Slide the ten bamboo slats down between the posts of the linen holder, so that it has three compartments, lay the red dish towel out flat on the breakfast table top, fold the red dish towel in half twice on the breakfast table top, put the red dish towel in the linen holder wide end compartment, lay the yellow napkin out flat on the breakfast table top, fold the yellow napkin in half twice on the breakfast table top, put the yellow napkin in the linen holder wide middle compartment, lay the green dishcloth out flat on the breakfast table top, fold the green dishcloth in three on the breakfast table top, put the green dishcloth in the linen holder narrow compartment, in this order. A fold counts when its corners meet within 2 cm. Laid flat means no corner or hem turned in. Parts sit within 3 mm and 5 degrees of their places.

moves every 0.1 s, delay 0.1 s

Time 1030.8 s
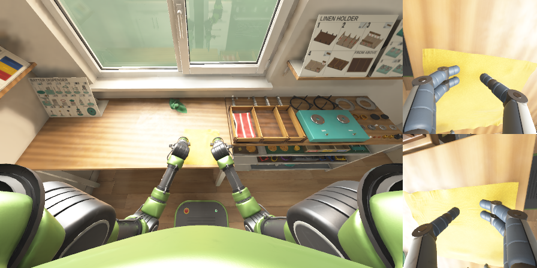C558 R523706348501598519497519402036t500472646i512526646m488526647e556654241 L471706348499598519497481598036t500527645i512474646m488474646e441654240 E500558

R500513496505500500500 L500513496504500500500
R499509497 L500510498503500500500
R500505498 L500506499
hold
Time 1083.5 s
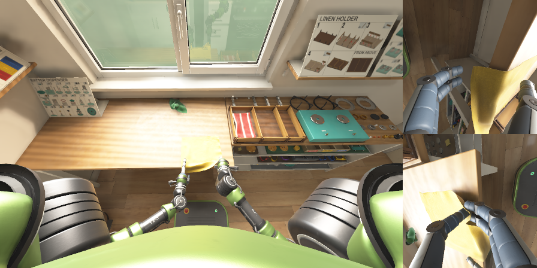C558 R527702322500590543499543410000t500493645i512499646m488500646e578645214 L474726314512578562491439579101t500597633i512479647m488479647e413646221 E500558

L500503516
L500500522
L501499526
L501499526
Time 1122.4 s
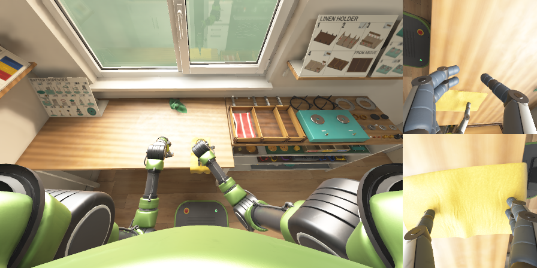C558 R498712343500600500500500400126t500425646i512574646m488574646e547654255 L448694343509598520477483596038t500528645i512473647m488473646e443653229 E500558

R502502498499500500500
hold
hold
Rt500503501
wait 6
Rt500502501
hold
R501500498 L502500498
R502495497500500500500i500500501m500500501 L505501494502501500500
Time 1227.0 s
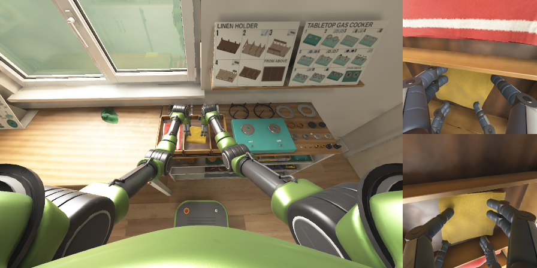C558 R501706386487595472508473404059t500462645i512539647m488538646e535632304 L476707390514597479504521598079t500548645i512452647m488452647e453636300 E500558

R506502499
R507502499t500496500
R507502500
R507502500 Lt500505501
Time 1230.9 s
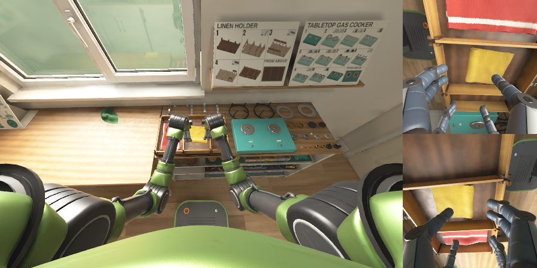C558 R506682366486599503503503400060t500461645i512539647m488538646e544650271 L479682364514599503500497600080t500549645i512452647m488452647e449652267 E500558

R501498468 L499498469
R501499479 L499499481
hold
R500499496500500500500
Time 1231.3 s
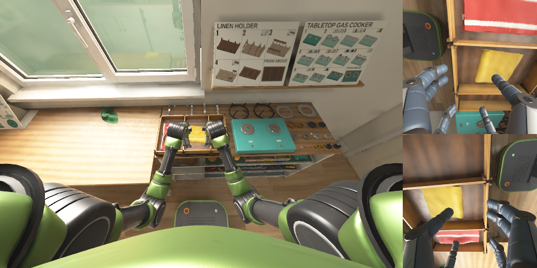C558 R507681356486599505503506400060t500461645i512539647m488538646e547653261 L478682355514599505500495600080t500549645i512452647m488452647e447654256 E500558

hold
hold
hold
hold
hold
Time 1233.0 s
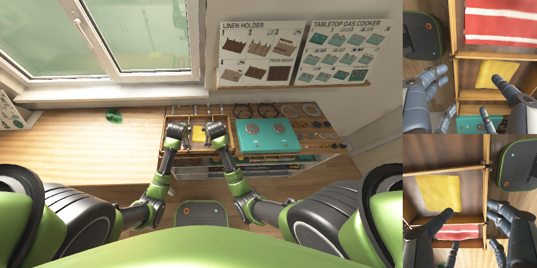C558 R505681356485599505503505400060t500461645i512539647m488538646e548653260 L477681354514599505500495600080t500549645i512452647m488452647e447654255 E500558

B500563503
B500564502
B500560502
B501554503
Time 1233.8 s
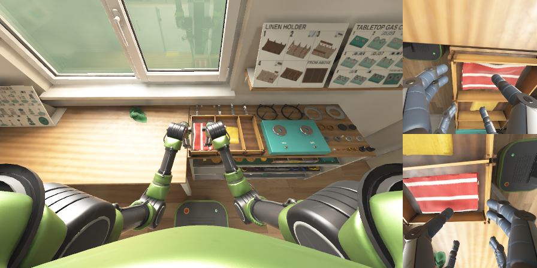C558 R508681356486599505503505400060t500461645i512539647m488538646e551653259 L480682354515599505500495600080t500549645i512452647m488452647e450654255 E500558

hold
hold
hold
hold
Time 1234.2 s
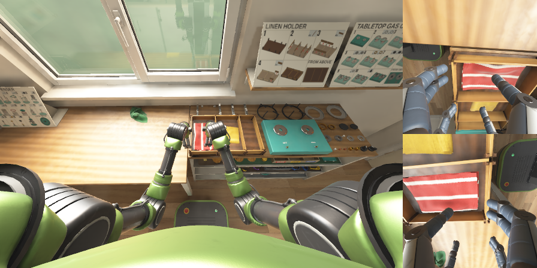C558 R506681356485599505503505400060t500461645i512539647m488538646e547653259 L478681354514599505500495600080t500549645i512452647m488452647e445654255 E500558

hold
hold
hold
hold
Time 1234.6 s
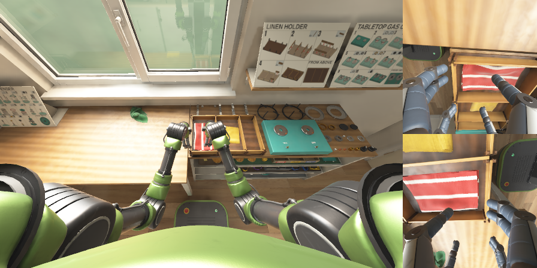C558 R507681356486599505503505400060t500461645i512539647m488538646e548653259 L479682354514599505500495600080t500549645i512452647m488452647e447654255 E500558

hold
hold
hold
R502500507t500502500i500498500m500498500 L503500507t500498500i500502500
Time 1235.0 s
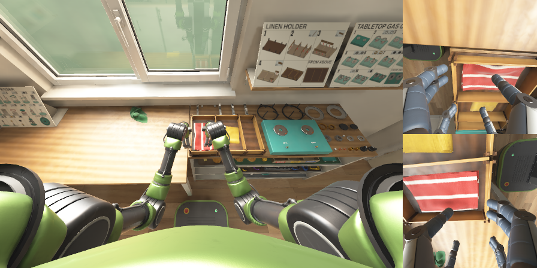C558 R507681356486599505503505400060t500461645i512539647m488538646e548653260 L478681354514599505500495600080t500549645i512452647m488452647e446654255 E500558

R504501517499500500500t500503500 L507501517t500489500i500510500m500509499
R508503531499501500500t500512498i500491499m500491499 L512503532499501500500t500487500i500512500m500511499
R511506541498501500500t500503500i500498500m500498500 L515506544498501500500t500494500i500511500m500511500
R513509547498501500500t500511498i500491499m500491499 L517508551498501500500t500495500i500505500m500505500
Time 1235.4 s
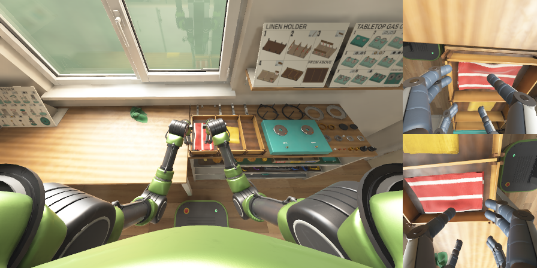C558 R508682362486599504502504400049t500468645i512534646m488533646e547653264 L481682361514599504500496600061t500539645i512461647m488460646e448653260 E500558

R513511550498501500500t500496501i500501501m500502501 L517510553498501500500t500499500i500501500m500501500
R512513550 L516513551t500493499i500504499m500504499
R511514549499501500500i500504500 L514516550499501500500t500498500i500501500m500502500
R510517547m500502500 L512519548t500495500i500504500m500504500
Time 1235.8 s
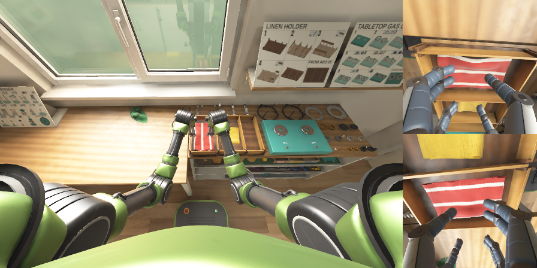C558 R512686377486599501502502400050t500466645i512533647m488533647e544649275 L486686377514599501502498600052t500535645i512466646m488465646e453649275 E500558

R509520544499500500500 L511521546t500502501i500500501m500500501
R507524538 L508523539500500500500i500499500
R505526530 L506524531
R502527521 L504525521500500500500t500501500i500499500
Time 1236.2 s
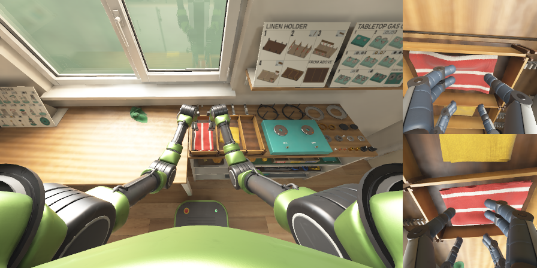C558 R514693391486599500501500400053t500465646i512535646m488535647e543643288 L489693391514599500502500600052t500535646i512466647m488466647e456642289 E500558

R501527513 L502525514
R499523507 L500522508
R499518503 L499518504
R499510501 L499511501
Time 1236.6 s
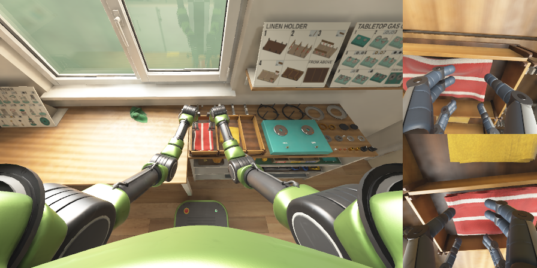C558 R515701396486599500501500400053t500465646i512535646m488535647e542640293 L490701396514599500502500600053t500536646i512465647m488465647e458638295 E500558

R499505500
hold
hold
L500499499
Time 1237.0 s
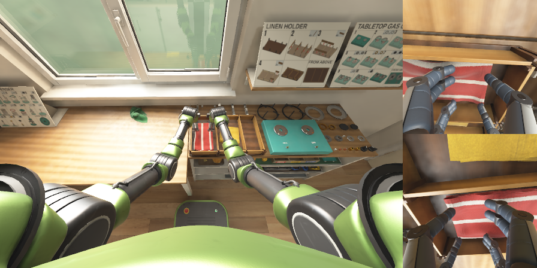C558 R514703396486599500501500400053t500465646i512535646m488535647e542640294 L490703396514599500502500600053t500536646i512465647m488465647e458638295 E500558

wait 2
R500503498 L500503498
R500507497 L501506497
R500510497 L501510496
R500511497 L501511496
R499511498 L501512497
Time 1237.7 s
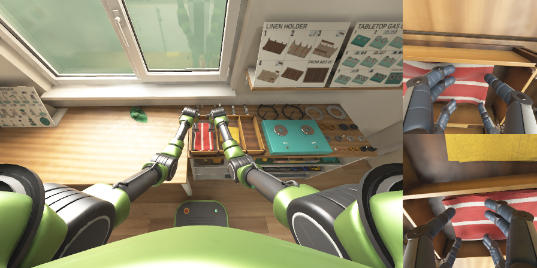C558 R514705396486599500501500400053t500465646i512535646m488535647e542640294 L490704396514599500502500600053t500536646i512465647m488465647e458638295 E500558

R499510498 L502512498
R499507498
L501505499
Ri500500501
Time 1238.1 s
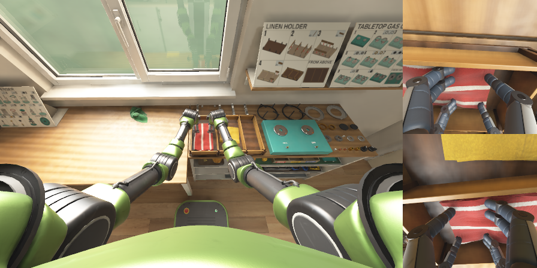C558 R514708396486599500501500400053t500465646i512534646m488535647e542640294 L490708396514599500502500600053t500536646i512465646m488465647e458638296 E500558

hold
hold
hold
L500504498i500501501
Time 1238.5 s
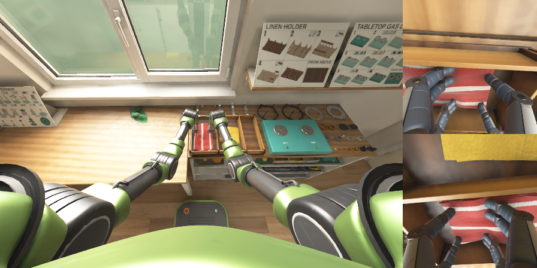C558 R514708396486599500502500400053t500464646i512534646m488535647e542639295 L490708396514599500502500600053t500536646i512465646m488465647e459637297 E500558

hold
Rt500504500i500497501m500496500 Lt500496500i500504501m500505500
Rt500505500i500496501m500495500 Lt500495500
Rt500505500m500495500 Lt500495500i500504501m500505500
Rt500505500i500495501m500495500 Lt500494500i500504501m500506500
Rt500505500i500495500m500495500 Lt500494500i500505501m500506500
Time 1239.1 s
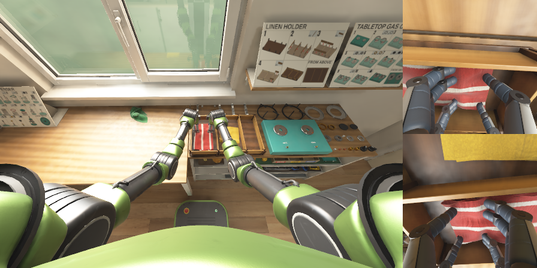C558 R514708396486599500501500400046t500468646i512533646m488531647e542639295 L490708396514599499502500600047t500532646i512466646m488469647e459637297 E500558

Rt500505500m500495500 Lt500494500m500506500
R500504499t500505500i500495500m500495500 Lt500494500i500499501m500506500
Rt500505500m500494500 Lt500494500m500506500
Rt500505500m500495500 Lt500494500m500506500
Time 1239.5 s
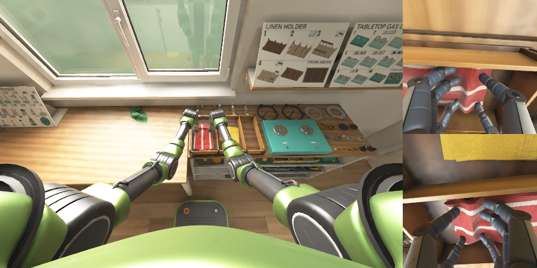C558 R514708396486599500501500400038t500473646i512531646m488526647e542639296 L491708396514599499502500600037t500525646i512467646m488475647e459637297 E500558

Rt500506500i500496501m500494500 Lt500494500m500506500
Rt500506500m500494500 Lt500494500m500506500
Rt500506500i500495501m500494500 Lt500494500m500506500
Rt500506500i500495500m500494500 Lt500494499m500507499
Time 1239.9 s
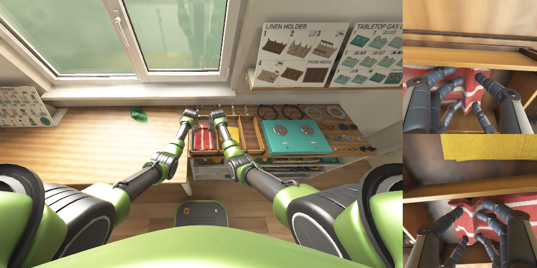C558 R514708396486599500501500400027t500480646i512530647m488519647e542639295 L491708396514599499502500600026t500518646i512466646m488483647e459637297 E500558

Rt500506500i500495500m500494500 Lt500494499m500507499
Rt500506499i500495500m500493499 Lt500494499m500507499
Rt500506499i500495500m500493499 Lt500494500m500507499
Rt500506499m500493499 Lt500494500m500503499
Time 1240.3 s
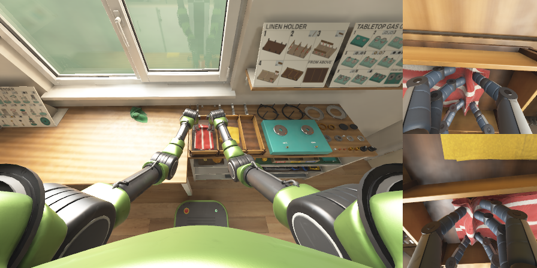C558 R514708396486599500501500400017t500486646i512525646m488514647e542639295 L491708396514599499502500600020t500513646i512466646m488485648e459637297 E500558

Ri500496500m500493499 Lt500495498i500504500m500507497
Rt500500499i500496500m500498499 Lt500491496i500508500m500512496
Ri500495500 Lt500488494i500511499m500515495
Li500509499
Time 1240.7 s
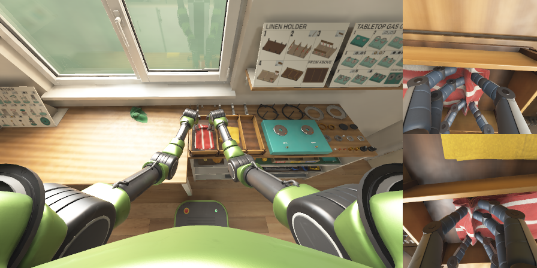C558 R514708396486599500501501400013t500487646i512523646m488512648e542639295 L491708396514599499502500600015t500510646i512469646m488485648e459637297 E500558

Ri500495500
Rt500503499i500499500m500496499
Rt500507498i500496499m500493498 Li500505500
Rt500510496i500493498m500490496
Rt500510496
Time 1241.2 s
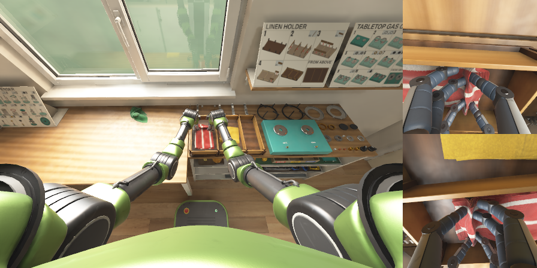C558 R514708396486599500501500400011t500488645i512521646m488511647e542639295 L491708396514599500502500600008t500505643i512472645m488488648e459637297 E500558

Rt500509496i500493498
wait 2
R501501499 L499502499
R501499499 L499500499
hold
L499500498
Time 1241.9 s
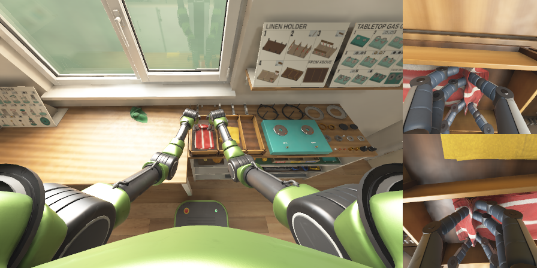C558 R514708396485599500501500400007t500490644i512518645m488511647e542639295 L491708396514599500502500600007t500505643i512472646m488489648e459637297 E500558

Lm500512495
hold
Lt500493497i500505499
hold
hold
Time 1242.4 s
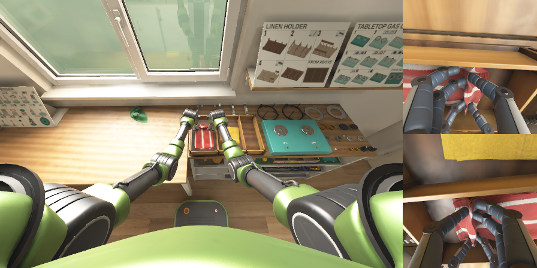C558 R514708396486599500501500400006t500491644i512517645m488511647e542640294 L491708396514599500502500600006t500505643i512474645m488489648e458638296 E500558

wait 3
R500498499 L499498499
R500494499 L500495499
R500490499 L500491499
R501487499 L500487498
R500484499m500491496 L499483498
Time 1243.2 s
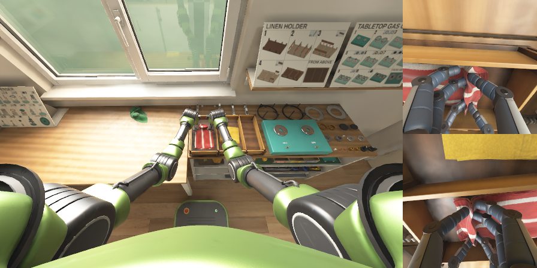C558 R514706395486599500501501400006t500491643i512517645m488511647e542640294 L491707395514599500502500600005t500504643i512475645m488489647e458638295 E500558

R500482499 L499481498
R500483499 L499481499
R500485500 L500484499m500512496
R501490500 L500489500t500494498i500501500
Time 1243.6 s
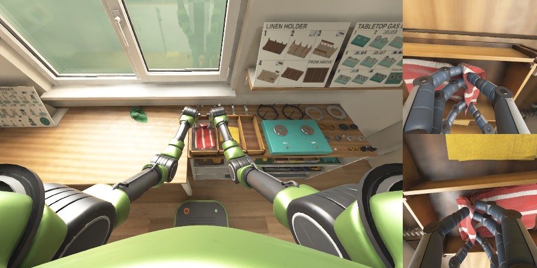C558 R514702395486599500501501400005t500491643i512517645m488510646e542640293 L491702395514599500502500600003t500503643i512477645m488490647e458639294 E500558

hold
Lt500493497i500501500m500512495
L500498499i500501500
Li500501500m500513495
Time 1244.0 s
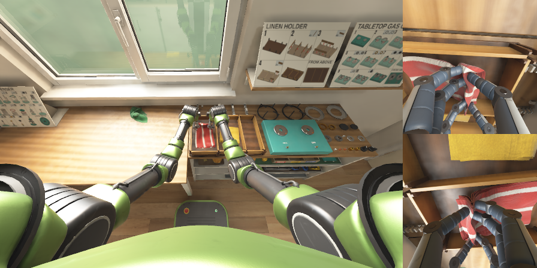C558 R514699396486599500501500400005t500491643i512516645m488510646e542640293 L491699395514599500502500600002t500503643i512479645m488490648e458639294 E500558

Lt500493497i500501500
R500495497 L499495497
R500487494 L499487495
R501474488 L499475490t500492497i500501500
R501460482 L500461485
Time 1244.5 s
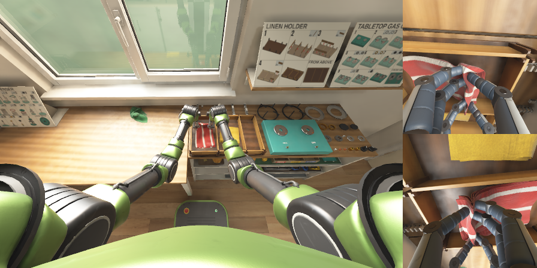C558 R514698395486599500501500400005t500491643i512516645m488510646e542641293 L491698395514599500502500600002t500503644i512479645m488490648e458639294 E500558

R502450476 L502451478
R502445472 L502445473i500501500m500514494
R502445469 L501445468t500492496
R500446466 L500446465m500515494
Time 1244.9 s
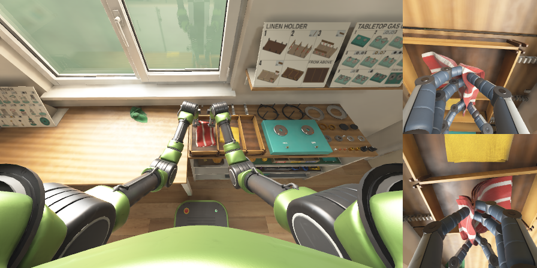C558 R514687390486599501501501400005t500491643i512516645m488510646e543643288 L491687391514599501502499600001t500503644i512480645m488490648e457642289 E500558

R499448465 L499448463500500500500
R498449466501500499500 L499450463501500500500
R499452468502500499500 L500453465502499500500
R500453470502500500500 L500454469502499500500
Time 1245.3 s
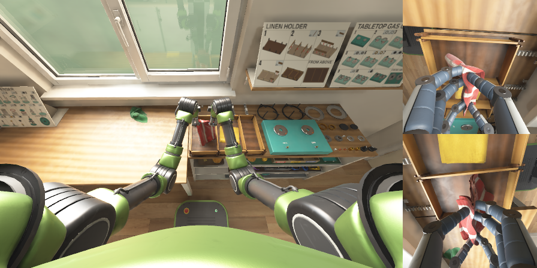C558 R514668379486599501501502400005t500491643i512516645m488510646e543646283 L491668379514599501502498600001t500503644i512480645m488490648e457645284 E500558

R500456474503500500500 L501457473502499500500
R500459476503501500500 L500458477503500500500
R499464480 L500464481503500500500
R498471484502501500500 L499471485
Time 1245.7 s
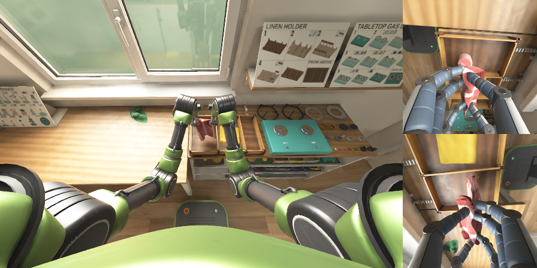C558 R514654371486599505501505400005t500491643i512516645m488510646e543647281 L491654370514599505501495600001t500503644i512480645m488490648e457646281 E500558

R498480490 L499480489
R498489494 L499489494501500500500
hold
L500498498
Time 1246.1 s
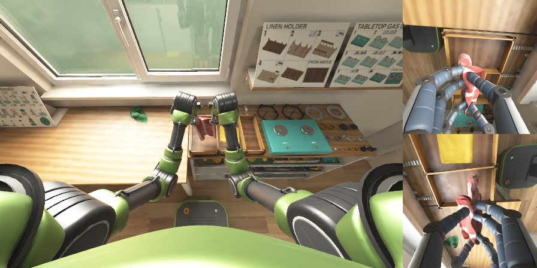C558 R514647367486599507500507400005t500491643i512516645m488510646e542647281 L491647367514599507501493600001t500503644i512480645m488490648e458646282 E500558

Rm500491497
hold
hold
hold
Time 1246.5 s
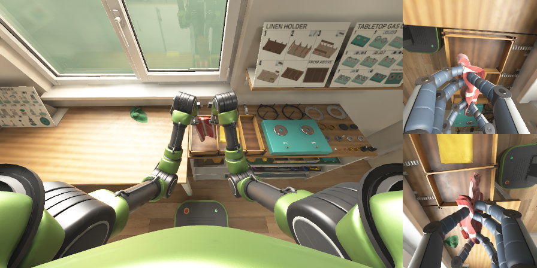C558 R514646367486599507500507400005t500491643i512516645m488510647e542646281 L491646366514599507501492600001t500503644i512480645m488490648e458646281 E500558

hold
hold
hold
hold
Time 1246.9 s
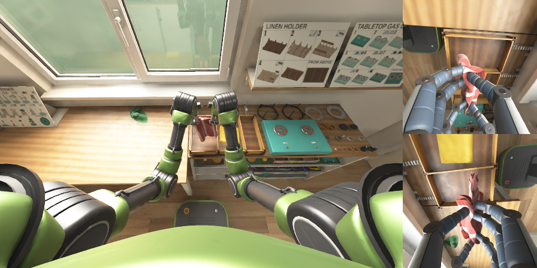C558 R514646367486599507500507400005t500491643i512516645m488510647e542646281 L491646366514599507501493600001t500503644i512480645m488490648e458646281 E500558

hold
hold
hold
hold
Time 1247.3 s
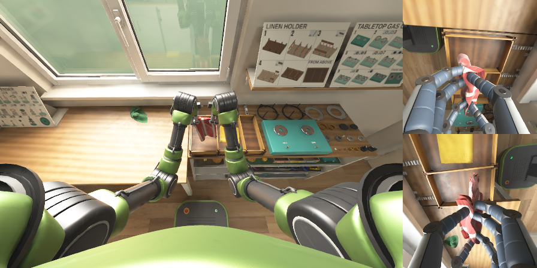C558 R514646367486599507500507400005t500491643i512516645m488510647e542646281 L491646366514599507501493600001t500503644i512480645m488490648e458646281 E500558

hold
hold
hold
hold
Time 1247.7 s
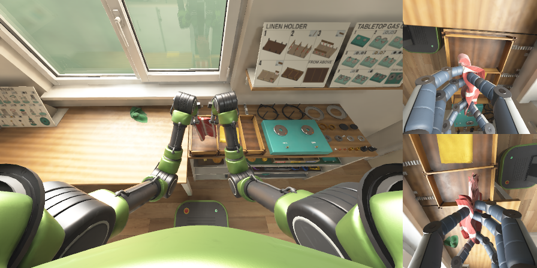C558 R514646367486599507500507400005t500491643i512516645m488510647e542646281 L491646366514599507501493600001t500503644i512480645m488490648e458646281 E500558

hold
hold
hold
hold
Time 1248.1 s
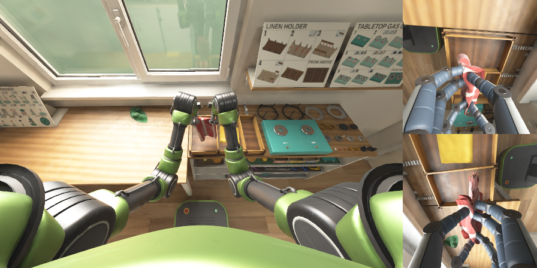C558 R514646367486599507500507400005t500491643i512516645m488510647e542646281 L491646366514599507501493600001t500503644i512480645m488490648e458646281 E500558

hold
B499502500
B498508500
B495517499
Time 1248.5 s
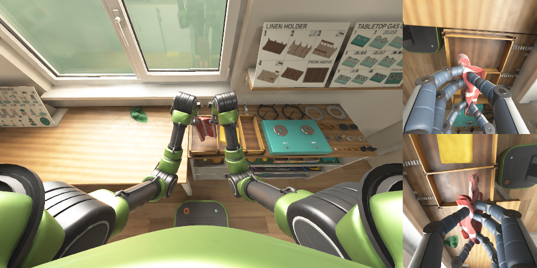C558 R514646367486599507500507400005t500491643i512516645m488510647e542646281 L491646366514599507501493600001t500503644i512480645m488490648e458646281 E500558

B492527499
B489537499
B487545499
B485552499
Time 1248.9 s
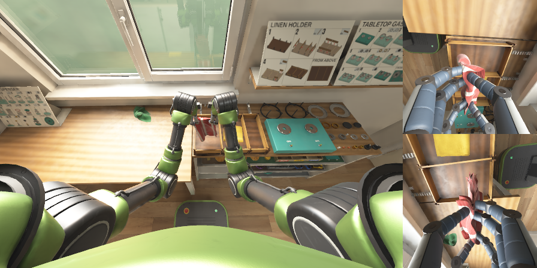C558 R513646367486599507500507400005t500491643i512516645m488510647e540646281 L490646366514599507501493600001t500503644i512480645m488490648e456646281 E500558

B483558498
B482563498
R500499499 B481566498
B480568498
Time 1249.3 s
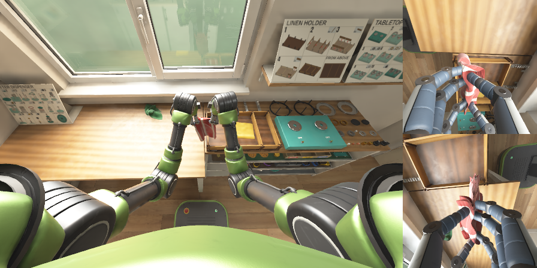C558 R514646367486599507500507400005t500491643i512516645m488510647e542646281 L491647366514599507501493600001t500503644i512480645m488490648e457646281 E500558

B480569498
B480569498
B481568498
B481565498
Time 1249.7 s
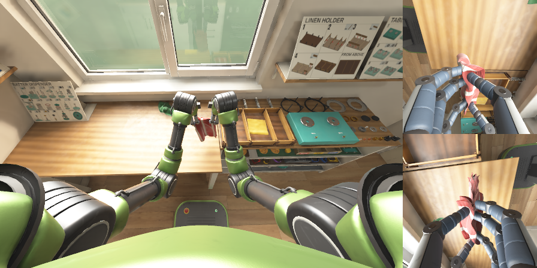C558 R514646367486599507500507400005t500491643i512516645m488510647e542646281 L491646366514599507501492600001t500503644i512480645m488490648e458646281 E500558

B483560499
B484555499
B486548499
B488540498
